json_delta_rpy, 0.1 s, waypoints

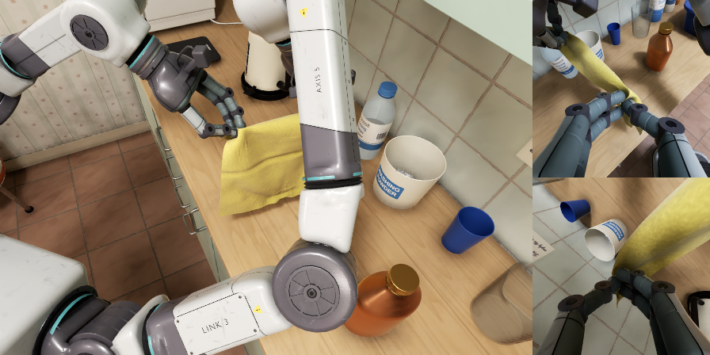R 615 -482 309, 35 -49 -80, 10 86 -49, 0, tips 0 -9 146, 12 2 147, -12 3 148. L 468 -333 309, 13 -70 -70, -99 -5 -13, 0, tips 0 8 146, 12 -3 147, -12 -4 147. Camera 88 -501 700, 59 16 -79, 31 -95 3

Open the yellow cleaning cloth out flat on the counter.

{"right": {"position": {"x": -1.0, "y": -0.8, "z": 2.3}, "rotation": {"roll": 0.2, "pitch": 0.1, "yaw": 0.1}, "thumb": {"thumb_x": 0.0, "thumb_y": 10.0, "thumb_z": -4.2}, "index": {"index_x": 0.0, "index_y": -8.0, "index_z": -3.7}, "middle": {"middle_x": 0.0, "middle_y": -9.3, "middle_z": -4.1}}, "left": {"position": {"x": -0.6, "y": -1.0, "z": 2.4}, "rotation": {"roll": 0.1, "pitch": 0.2, "yaw": 0.1}, "thumb": {"thumb_x": 0.0, "thumb_y": -9.6, "thumb_z": -4.4}, "index": {"index_x": 0.0, "index_y": 7.5, "index_z": -3.2}, "middle": {"middle_x": 0.0, "middle_y": 7.6, "middle_z": -3.4}}}
